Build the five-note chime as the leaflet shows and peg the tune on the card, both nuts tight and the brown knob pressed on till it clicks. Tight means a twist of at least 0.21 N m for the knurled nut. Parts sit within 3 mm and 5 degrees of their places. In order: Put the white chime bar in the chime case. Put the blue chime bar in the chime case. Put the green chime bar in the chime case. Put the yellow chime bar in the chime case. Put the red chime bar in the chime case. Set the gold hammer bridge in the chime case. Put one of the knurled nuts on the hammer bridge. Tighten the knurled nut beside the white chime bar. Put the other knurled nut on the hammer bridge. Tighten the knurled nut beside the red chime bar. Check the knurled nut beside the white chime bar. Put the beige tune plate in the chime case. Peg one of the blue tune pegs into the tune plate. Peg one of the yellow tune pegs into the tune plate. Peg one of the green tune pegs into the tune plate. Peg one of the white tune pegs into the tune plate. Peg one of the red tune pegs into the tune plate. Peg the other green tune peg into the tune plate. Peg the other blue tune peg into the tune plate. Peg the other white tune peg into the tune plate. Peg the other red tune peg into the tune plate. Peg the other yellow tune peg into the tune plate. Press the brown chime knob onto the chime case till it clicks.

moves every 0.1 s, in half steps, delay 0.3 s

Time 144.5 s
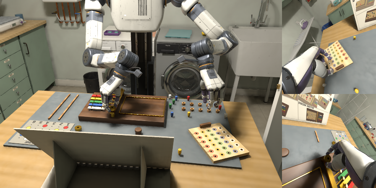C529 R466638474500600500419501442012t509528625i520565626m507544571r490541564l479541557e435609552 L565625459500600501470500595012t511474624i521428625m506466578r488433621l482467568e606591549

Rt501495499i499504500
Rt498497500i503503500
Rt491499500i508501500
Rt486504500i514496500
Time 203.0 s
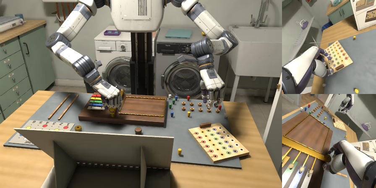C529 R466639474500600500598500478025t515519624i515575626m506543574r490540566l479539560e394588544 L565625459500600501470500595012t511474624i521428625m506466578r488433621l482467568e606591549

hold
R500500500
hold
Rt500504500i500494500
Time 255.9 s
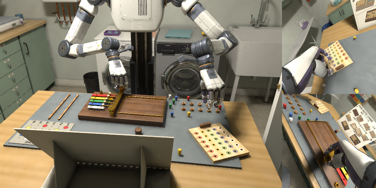C529 R473638524500600499537499407005t501534625i528563626m506545569r490542561l478541556e393608587 L565625459500600501470500595012t511474624i521428625m506466578r488433621l482467568e606591549

Rt510509497i494491497
Rt509510497i495490497
Rt504500499i496499499
Rt502497500i498502500
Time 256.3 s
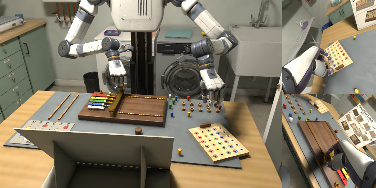C529 R472638523500600499537500407011t510530625i520567626m506545569r490542561l478541556e393608587 L565625459500600501470500595012t511474624i521428625m506466578r488433621l482467568e606591549

Rt501496500i500504500
Rt499497500i503503500
R500500500t493499500i508500500
Rt487503500i513496500
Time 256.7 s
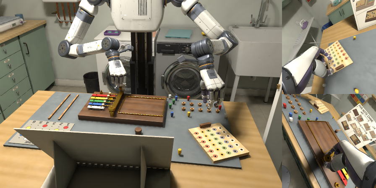C529 R472638524500600499537500407014t514528625i515568626m506545569r490542561l478541556e393608587 L565625459500600501470499595012t511474624i521428625m506466578r488433621l482467568e606591549

Rt485507500i514493500
Rt490508499i509492499
Rt498509499i501492499
Rt506510499i496490498
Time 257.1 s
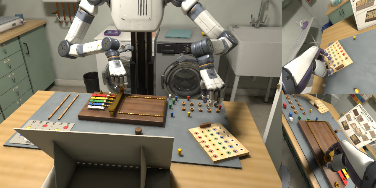C529 R472638524500600499537500407015t505527625i526569626m506545569r490542561l478541556e393608587 L565625459500600501470500595012t511474624i521428625m506466578r488433621l482467568e606591549

Rt508510499i494490498
Rt509506500i495493498
Ri495493498
Rt509505499i494494497
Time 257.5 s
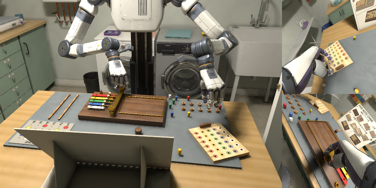C529 R472638524500600499537500407002t500535624i530561625m506545569r490542561l478541556e393608587 L565625459500600501470500595012t511474624i521428625m506466578r488433621l482467568e606591549

Rt510505498i494494497
Rt511506498i493493497
Rt511507498i493493497
Rt511508498i494492498
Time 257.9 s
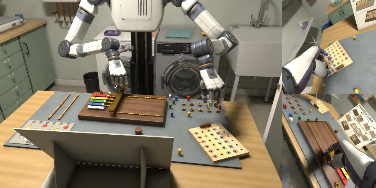C529 R473638524500600499537500407005t503533624i526563626m506545569r490542561l478541556e393608587 L565625459500600501470500595012t511474624i521428625m506466578r488433621l482467568e606591549

Rt510509497i495491497
hold
Rt503499500i498501500
Rt501496500i499504500
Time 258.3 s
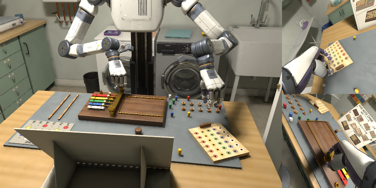C529 R472638524500600499537500407011t511530625i518567626m506545569r490542561l478541556e393608587 L565625459500600501470500595012t511474624i521428625m506466578r488433621l482467568e606591549

Rt500496500i500504500
Rt495498500i505502500
Rt489501500i511498500
Rt485506500i514494500
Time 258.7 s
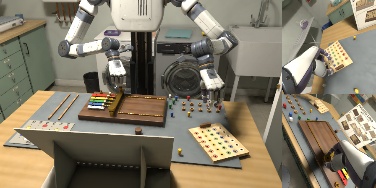C529 R472638524500600499537500407015t515527625i515569626m506545569r490542561l478541556e392608587 L565625459500600501470500595012t511474624i521428625m506466578r488433621l482467568e606591549

Rt487508500i512493500
Rt495509499i505492499
Rt504510499i498491498
Rt508511499i494489498
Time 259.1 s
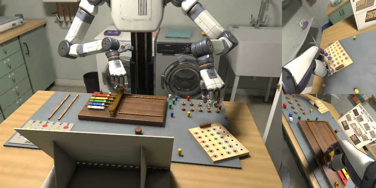C529 R472638524500600499537500407015t504527625i526568626m506545569r490542561l478541556e393608587 L565625459500600501470500595012t511474624i521428625m506466578r488433621l482467568e606591549

Rt509506500i494492498
Ri495493498
Rt509505499i495494497
Rt510505499i494494498
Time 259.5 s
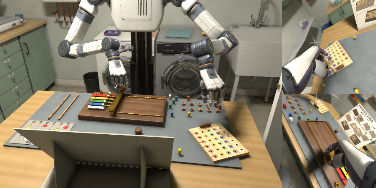C529 R472638524500600499537500407002t500536624i530561625m506545569r490542561l478541556e393608587 L565625459500600501470500595012t511474624i521428625m506466578r488433621l482467568e606591549

Rt511505498i493494497
Rt511506498i493493497
Rt511508498i493492497
Rt511509497i495491497
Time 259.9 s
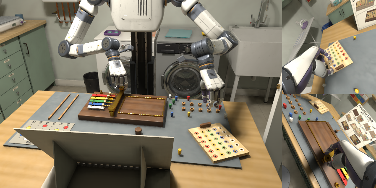C529 R473638524500600499537500407006t503533624i526563626m506545569r490542561l478541556e393608587 L565625459500600501470500595012t511474624i521428625m506466578r488433621l482467568e606591549

Ri496491497
Rt504500500i497500500
Rt502498500i498503500
Rt501496500i499504500
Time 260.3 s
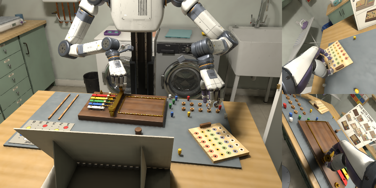C529 R472638524500600499537500407012t512529625i517567625m506545569r490542561l478541556e393608587 L565625459500600501470500595012t511474624i521428625m506466578r488433621l482467568e606591549

Rt498497500i503503500
Rt492500500i509500500
Rt486504500i514495500
Rt485508500i513492500
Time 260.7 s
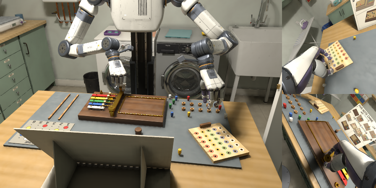C529 R472638524500600499537500407017t514526625i515570625m506545569r490542561l478541556e392608587 L565625459500600501470500595012t511474624i521428625m506466578r488433621l482467568e606591549

Rt492508499i508492499
Rt500510499i500492499
Rt507511499i495490498
Rt508510499i494490498
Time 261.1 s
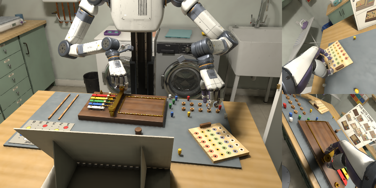C529 R472638524500600499537500407010t499530625i530565626m506545569r490542561l478541556e393608587 L565625459500600501470500595012t511474624i521428625m506466578r488433621l482467568e606591549

Rt509506500i495492498
Ri495493498
Rt510505499i495493497
Rt511505498i494494497
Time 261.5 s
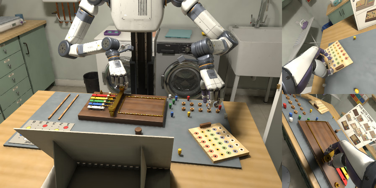C529 R473638524500600499537500407002t500536624i529561626m506545569r490542561l478541556e393608587 L565625459500600501470500595012t511474624i521428625m506466578r488433621l482467568e606591549

Rt512506498i493493497
Rt512507498i493493497
Rt511508497i493492497
Rt511510497i495491497
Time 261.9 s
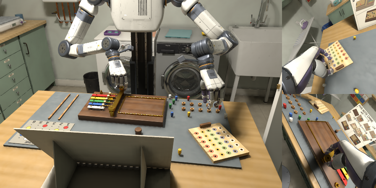C529 R472638524500600499537500407007t504532624i525564626m506545569r490542561l478541556e393608587 L565625459500600501470500595012t511474624i521428625m506466578r488433621l482467568e606591549

hold
Rt503499500i498501500
Rt501496500i499504500
Rt499496500i500504500
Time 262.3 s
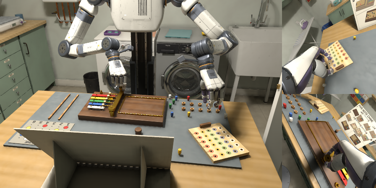C529 R472638524500600499537500407012t513529624i516567625m506545569r490542561l478541556e393608587 L565625459500600501470500595012t511474624i521428625m506466578r488433621l482467568e606591549

Rt494498500i506501500
Rt488503500i512497500
Rt485507500i515493500
Rt489509500i511492500
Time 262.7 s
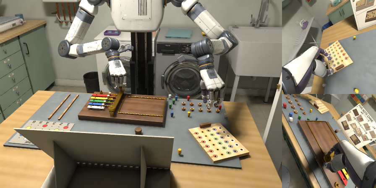C529 R472638524500600499537500407018t514525624i516571625m506545569r490542561l478541556e392608587 L565625459500600501470500595012t511474624i521428625m506466578r488433621l482467568e606591549

Rt497509499i503492499
Rt504510499i496491498
Rt508510499i493490498
Rt509506500i495492498
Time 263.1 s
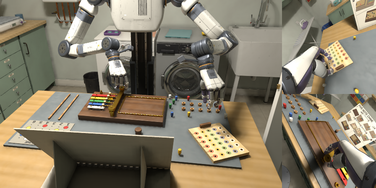C529 R472638524500600499537500407008t498531625i532564626m506545569r490542561l478541556e393608587 L565625459500600501470500595012t511474624i521428625m506466578r488433621l482467568e606591549

Ri495493498
Rt510505499i495493497
Rt510505498i494493497
Rt511506498i493493497
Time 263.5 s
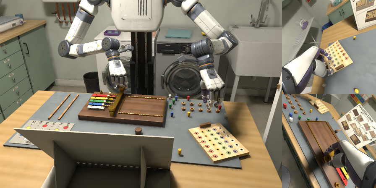C529 R473638524500600499537500407003t500535624i529561626m506545569r490542561l478541556e393609587 L565625459500600501470500595012t511474624i521428625m506466578r488433621l482467568e606591549

Rt512507498i493493497
Rt512508498i494492497
Rt511510497i495491497
Rt509511497i496490497
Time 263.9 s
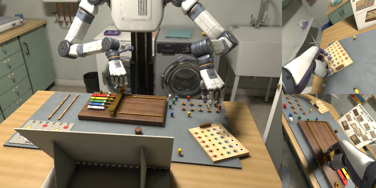C529 R473638524500600499537500407008t504531624i524564626m506545569r490542561l478541556e393608587 L565625459500600501470499595012t511474624i521428625m506466578r488433621l482467568e606591549

Rt505500500i497500500
R502500501t503497500i499503500
Rt501496500i500504500
Rt497498500i504502500
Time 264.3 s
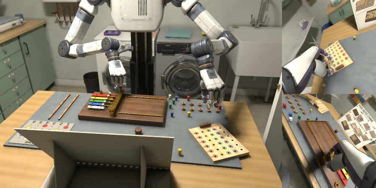C529 R472638523500600499537500407012t512528625i516567625m506545569r490542561l478541556e392608587 L565625459500600501470500595012t511474624i521428625m506466578r488433621l482467568e606591549

Rt490501500i510499500
Rt485505500i514495500
Rt486508499i513492499
Rt493509499i506492499
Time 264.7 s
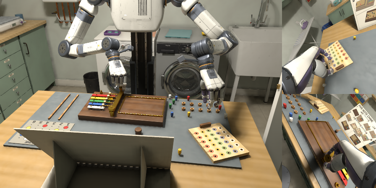C529 R473638524500600499537500407018t513525625i517571626m506545569r490542561l478541556e393608587 L565625459500600501470500595012t511474624i521428625m506466578r488433621l482467568e606591549

Rt502510499i499491499
Rt508511499i495490498
Rt510507500i494491498
hold
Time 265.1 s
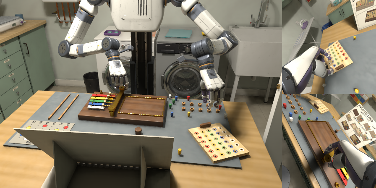C529 R472638524500600499537500407007t498532624i531563625m506545569r490542561l478541556e393609587 L565625459500600501470500595012t511474624i521428625m506466578r488433621l482467568e606591549

Rt509506500i494493498
Rt510506499i494493497
Rt511506498i493493497
Rt512506498i493492497
Rt512507498i493492497
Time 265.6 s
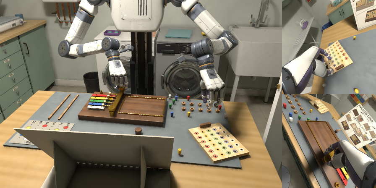C529 R472638524500600499537500407004t501534624i528563626m506545569r490542561l478541556e393608587 L565625459500600501470500595012t511474624i521428625m506466578r488433621l482467568e606591549

Rt512508497i494491497
Rt511510497i496490497
Rt506500500i497499500
Rt503498500i499502500
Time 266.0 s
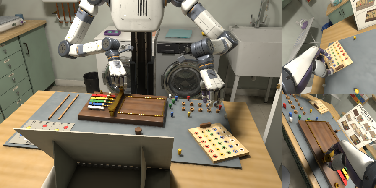C529 R472638523500600499537500407010t507530624i520566626m506545569r490542561l478541556e393608587 L565625459500600501470499595012t511474624i521428625m506466578r488433621l482467568e606591549

Rt502496500i500504500
Rt500497500i502502500
Rt493499500i507500500
Rt487503500i513496500
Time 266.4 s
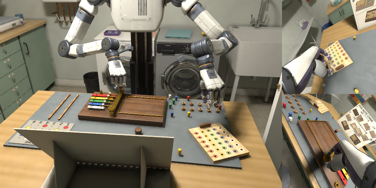C529 R472638523500600499537500407014t513528624i515569626m506545569r490542561l478541556e392608587 L565625459500600501470500595012t511474624i521428625m506466578r488433621l482467568e606591549

Rt485507500i514493500
Rt490508500i509492500
Rt499509500i502492499
Rt506511499i496490498
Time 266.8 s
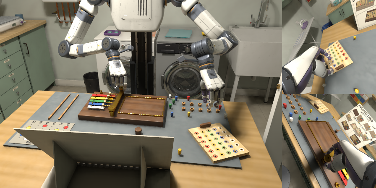C529 R473638524500600499537500407017t507526625i522570626m506545569r490542561l478541556e393609587 L565625459500600501470500595012t511474624i521428625m506466578r488433621l482467568e606591549

Rt509511499i494489497
Rt509507500i494492498
Rt509506499
Rt510506499i494493497
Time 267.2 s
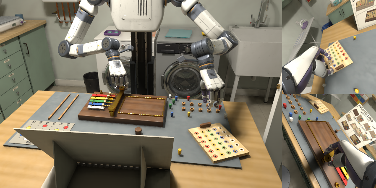C529 R472638524500600499537500407003t499535625i531561626m506545569r490542561l478541556e393609587 L565625459500600501470500595012t511474624i521428625m506466578r488433621l482467568e606591549

Rt510506498i493493497
Rt511507498i493493497
Rt511507498i493492497
Rt510509497i494491497
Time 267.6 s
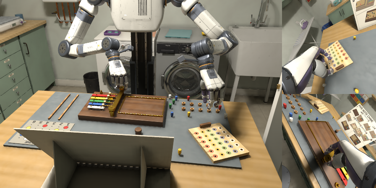C529 R473638524500600499537499407005t502533625i528563626m506545569r490542561l478541556e393608587 L565625459500600501470500595012t511474624i521428625m506466578r488433621l482467568e606591549

Rt509509497i495490497
Rt507510497i497490497
Rt503499500i498501500
Rt501496500i499504500
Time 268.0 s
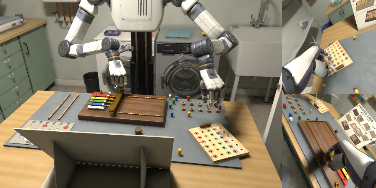C529 R472638524500600499537500407011t510530625i519567626m506545569r490542561l478541556e393608587 L565625459500600501470500595012t511474624i521428625m506466578r488433621l482467568e606591549

Rt499496500i500504500
Rt495498499i505502499
Rt488501500i511498500
Rt485506500i515494500
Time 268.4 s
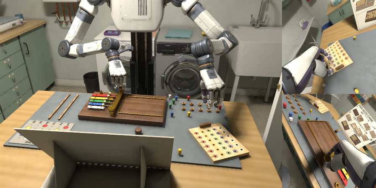C529 R472638524500600499537500407014t515527625i515569626m506545569r490542561l478541556e392608587 L565625459500600501470500595012t511474624i521428625m506466578r488433621l482467568e606591549

Rt487508500i512493500
Rt496509499i505492499
Rt504510499i498491498
Rt508511499i494489498
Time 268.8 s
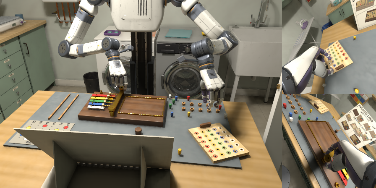C529 R472638524500600499537500407015t504527625i526568626m506545569r490542561l478541556e393608587 L565625459500600501470500595012t511474624i521428625m506466578r488433621l482467568e606591549

Rt509506500i494492498
Ri495493498
Rt509505500i495494498
Rt510505499i494494498
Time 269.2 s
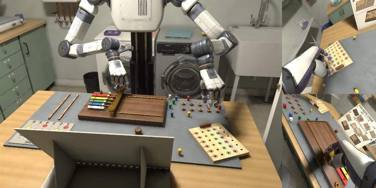C529 R472638524500600499537500407002t500536624i530560625m506545569r490542561l478541556e393608587 L565625459500600501470500595012t511474624i521428625m506466578r488433621l482467568e606591549

Rt511506498i493494497
Rt511506498i493493497
Rt511508497i494492497
Rt510509497i494491497
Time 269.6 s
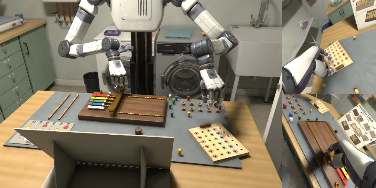C529 R473638524500600499537499407005t503533625i527563626m506545569r490542561l478541556e393608587 L565625459500600501470500595012t511474624i521428625m506466578r488433621l482467568e606591549

Rt509510497
Rt504500500i497500500
Rt502497500i499503500
Rt501496500i499504500
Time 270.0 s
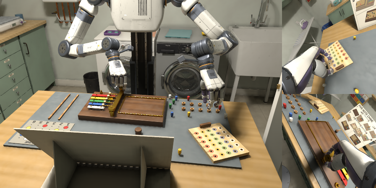C529 R472638524500600499537500407011t511529625i518566626m506545569r490542561l478541556e393608587 L565625459500600501470499595012t511474624i521428625m506466578r488433621l482467568e606591549

Rt498497500i503503500
Rt491500500i509500500
Rt486504500i514496500
Rt485508500i513493500
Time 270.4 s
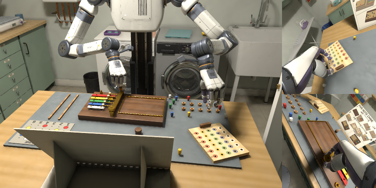C529 R472638524500600499537500407016t514526625i515569626m506545569r490542561l478541556e393608587 L565625459500600501470500595012t511474624i521428625m506466578r488433621l482467568e606591549

Rt492508499i508492499
Rt500510499i500491499
Rt507511499i495490498
Rt508510499i494490498
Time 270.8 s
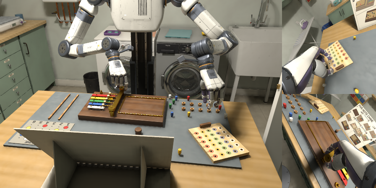C529 R472638524500600499537500407014t503527625i527568626m506545569r490542561l478541556e393608587 L565625459500600501470500595012t511474624i521428625m506466578r488433621l482467568e606591549

Rt509506500i495493498
Rt509505500i495493498
Rt510505499i494494497
Rt511505498i494494497
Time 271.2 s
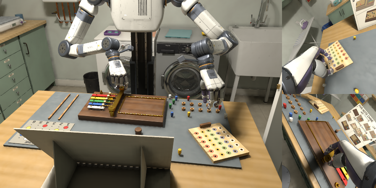C529 R473638524500600499537500407002t500536624i529561625m506545569r490542561l478541556e393609587 L565625459500600501470500595012t511474624i521428625m506466578r488433621l482467568e606591549

Rt511506498i493493497
Rt511507498i493493497
Rt511508497i494492497
Rt510510497i495491497
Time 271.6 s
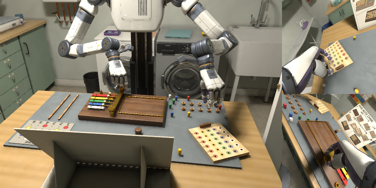C529 R473638524500600499537500407006t503533624i525564626m506545569r490542561l478541556e393609587 L565625459500600501470500595012t511474624i521428625m506466578r488433621l482467568e606591549

Rt508510497
R500500500t503499500i498501500
Rt502496500i500504500
Rt499496500i501504500
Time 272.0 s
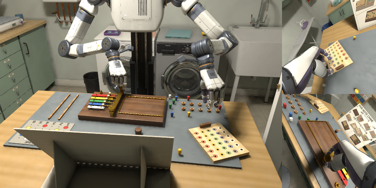C529 R472638524500600499537500407012t512529624i517567625m506545569r490542561l478541556e393608587 L565625459500600501470500595012t511474624i521428625m506466578r488433621l482467568e606591549

Rt494499500i506502500
Rt488503500i512498500
Rt485507500i514493500
Rt489508500i510492500
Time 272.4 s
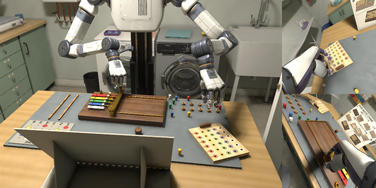C529 R472638524500600499537500407017t514525624i515570625m506545569r490542561l478541556e393608587 L565625459500600501470500595012t511474624i521428625m506466578r488433621l482467568e606591549

Rt497509499i503492499
Rt505510499i497491498
Rt508511499i494490498
Rt509506500i495492498
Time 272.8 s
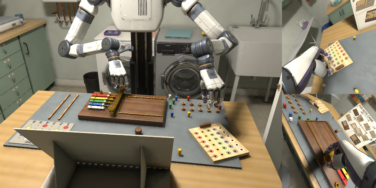C529 R472638524500600499537500407012t500529625i529567626m506545569r490542561l478541556e393608587 L565625459500600501470500595012t511474624i521428625m506466578r488433621l482467568e606591549

Ri495493498
Rt509506499i495493498
Rt510505498i494493497
Rt512506498i494493497
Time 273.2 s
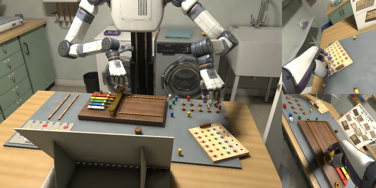C529 R473638524500600499537500407003t500535625i529561626m506545569r490542561l478541556e393609587 L565625459500600501470500595012t511474624i521428625m506466578r488433621l482467568e606591549

Rt512507498i493493497
Rt512508498i493492497
Rt511510497i494491497
Rt510511497
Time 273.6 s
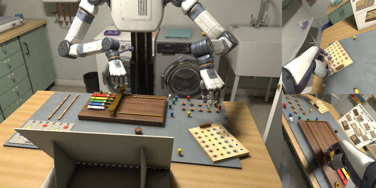C529 R473638523500600499537500407008t504531624i524564626m506545569r490542561l478541556e393609587 L565625459500600501470499595012t511474624i521428625m506466578r488433621l482467568e606591549

Rt505500500i498500500
Rt502497500i499503500
Rt501497500i500504500
R502500501t497498499i504502499
